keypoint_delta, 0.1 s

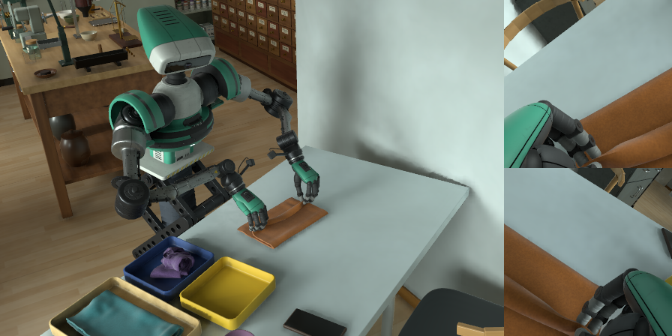R -38 1033 1531, 9 99 9, 72 0 -70, 2, tips 17 44 122, 21 61 126, 4 59 125, -12 54 121, -28 56 109. L 126 1034 1674, -9 99 -9, -71 0 70, 2, tips 17 -42 123, 22 -59 126, 4 -58 126, -12 -52 122, -28 -54 109. Base. Camera 1075, -3 47 88, 100 6 0

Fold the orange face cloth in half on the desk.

R498502501504501497498501504t499506498i500491497m500496498r500500500l500500500 L499502502504501496497501503t500491497i499509497m500505498r500499500l500500500 B500500500
